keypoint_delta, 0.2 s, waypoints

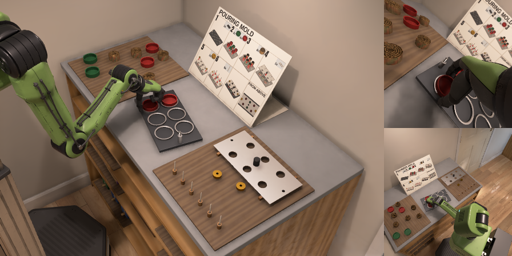R -148 1085 1259, 0 100 1, 74 -1 68, 68, tips 15 5 124, 24 88 125, 7 87 125, -10 41 65. Base. Camera 1120, 1 69 72, 100 -1 0

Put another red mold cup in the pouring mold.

R502499501495501497502501503t501501500i500500500m500507500r500500499 B500500500
